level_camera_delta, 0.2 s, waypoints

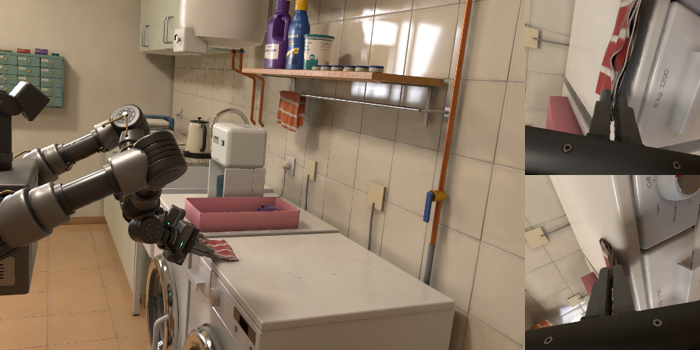R -114 495 1405, 76 41 50, -39 91 -15, 4. L -156 494 1526, 90 41 15, -39 91 -15, 7. Base. Camera 1375, 2 18 98, 100 -8 0

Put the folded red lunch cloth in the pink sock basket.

R502489501498500506496 L503489501498500506499 B500500500
